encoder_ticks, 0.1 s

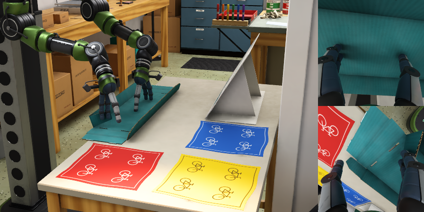R joints 2 -9 91 -49 -47 -114, 476 -320 62, 17 -18 -97, -69 68 -25, 126, tips 0 -75 145, 12 74 147, -12 73 147. L joints -23 11 64 41 -64 98, 475 -15 16, 0 0 -100, 0 -100 0, 126, tips 0 76 145, 12 -74 146, -12 -74 146. Torso joints 785. Base. Camera 1119 -1645 621, -31 89 -34, 95 33 -1
2072,1941,3080,1495,1508,750,126,0,-75,145,12,74,147,-12,73,147,1789,2172,2775,2517,1322,3162,126,0,76,145,12,-74,146,-12,-74,146,785,0,0,2048

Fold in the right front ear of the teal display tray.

2062,1938,3080,1492,1502,759,126,0,-75,146,12,74,146,-12,75,146,1789,2175,2762,2518,1328,3155,118,0,72,146,12,-69,148,-12,-71,148,785,0,0,2048
